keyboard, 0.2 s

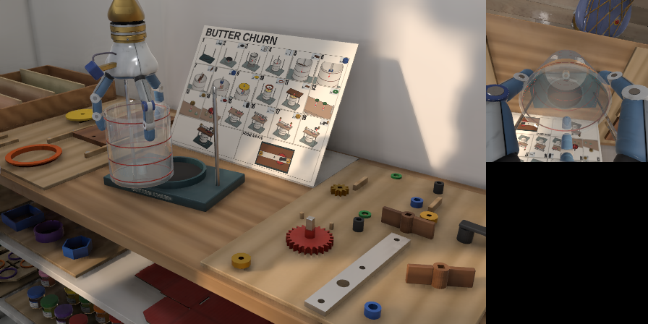R -197 315 925, -1 100 0, -51 0 86, 110, tips 0 -64 147, 52 31 147, -56 32 146. Base. Camera 475, -1 39 92, 100 1 0

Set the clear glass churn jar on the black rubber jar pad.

> d18 f1 w22 x15
